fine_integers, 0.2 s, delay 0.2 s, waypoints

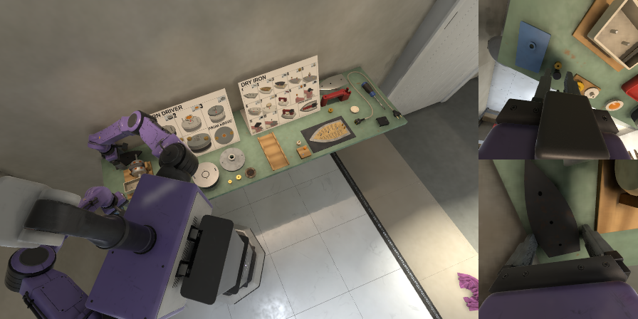R 604 -357 16, 1 -2 -100, -56 83 -2, 89. L 426 -108 69, 0 0 -100, -55 -84 0, 28. Base. Camera -245 -5 1108, 18 -40 -90, -97 -23 -9
60402,-35731,1644,-9178,29973,-319,8915,42560,-10800,6852,30049,-8992,1,2838,0,0,0

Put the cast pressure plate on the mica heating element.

58551,-37496,4588,-10719,29406,-341,8900,42539,-10778,6879,30046,-8991,6,2838,-1,0,1
